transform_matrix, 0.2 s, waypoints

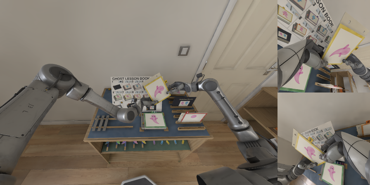R 558 -305 1053, -10 93 -36, 96 -1 -28, 3, tips 17 39 134, 25 60 136, 7 58 135, -11 56 131. L 536 -220 1001, -3 -100 -8, -93 0 36, 0, tips 17 -43 135, 25 -59 135, 7 -58 136, -11 -44 64. Base. Head -12 41. Camera 138 -20 1464, 73 -15 -67, -20 -98 0
right matrix: 0.266 0.959 -0.101 0.558 0.378 -0.007 0.926 -0.305 0.887 -0.285 -0.364 1.053; gripper: 0.003; thumb: 0.017 0.039 0.134; index: 0.025 0.060 0.136; middle: 0.007 0.058 0.135; ring: -0.011 0.056 0.131
left matrix: 0.363 -0.931 -0.032 0.536 -0.083 0.002 -0.997 -0.220 0.928 0.365 -0.077 1.001; gripper: 0.000; thumb: 0.017 -0.043 0.135; index: 0.025 -0.059 0.135; middle: 0.007 -0.058 0.136; ring: -0.011 -0.044 0.064
base: 0.000 0.000 0.000
head: -0.205 0.724

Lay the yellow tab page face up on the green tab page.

right matrix: 0.265 0.959 -0.101 0.558 0.377 -0.007 0.926 -0.305 0.887 -0.284 -0.364 1.053; gripper: 0.006; thumb: 0.017 0.037 0.134; index: 0.025 0.061 0.136; middle: 0.007 0.060 0.135; ring: -0.011 0.059 0.131
left matrix: 0.364 -0.931 -0.032 0.536 -0.082 0.002 -0.997 -0.220 0.928 0.365 -0.076 1.001; thumb: 0.019 -0.062 0.127; index: 0.023 -0.050 0.132; middle: 0.006 -0.048 0.131; ring: -0.011 -0.045 0.062
